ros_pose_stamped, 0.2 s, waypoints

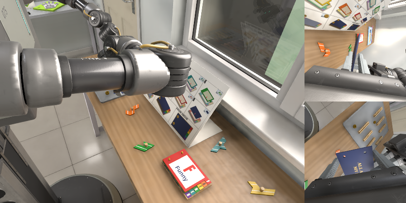R 379 162 191, 17 55 -82, 22 79 58, 101. L 443 191 213, 23 -82 -52, -15 -56 82, 18. Base. Camera 271 -577 730, 25 70 -67, 94 -33 0
right_pose: {position: {x: 0.3793, y: 0.1620, z: 0.1905}, orientation: {x: 0.129, y: 0.944, z: 0.299, w: 0.047}}
right_gripper: {position: 0.1011}
left_pose: {position: {x: 0.4427, y: 0.1914, z: 0.2129}, orientation: {x: 0.871, y: -0.014, z: 0.140, w: 0.470}}
left_gripper: {position: 0.0178}
base: {forward: 0.0000, left: 0.0000, turn_left: 0.000}

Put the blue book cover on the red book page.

right_pose: {position: {x: 0.3833, y: 0.1509, z: 0.1906}, orientation: {x: 0.131, y: 0.945, z: 0.296, w: 0.041}}
right_gripper: {position: 0.0913}
left_pose: {position: {x: 0.4456, y: 0.2218, z: 0.2260}, orientation: {x: 0.871, y: -0.022, z: 0.140, w: 0.470}}
